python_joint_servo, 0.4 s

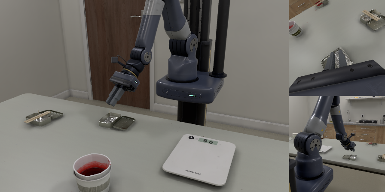R joints 17 36 121 4 -24 -2, 499 -137 85, 70 -24 -68, -32 -95 0, 14. Torso joints 430. Camera 1274 379 453, -84 -41 -35, -43 90 -1
arm.servo_j([0.291, 0.631, 2.105, 0.062, -0.424, -0.028])
arm.gripper.move(0.014)
torso.move(0.430)

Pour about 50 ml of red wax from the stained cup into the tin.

arm.servo_j([0.214, 0.712, 1.780, 0.106, -0.120, -0.044])
arm.gripper.move(0.072)
